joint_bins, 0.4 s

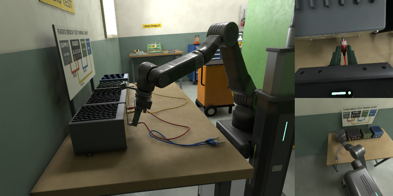R joints -116 43 60 -10 59 30, -144 645 59, 0 33 -94, 100 0 0, 15. Torso joints 326. Base. Camera -857 632 414, 94 -6 -33, -9 -99 -6

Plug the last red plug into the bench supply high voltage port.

129 130 125 128 129 127 0 128 128 128 128
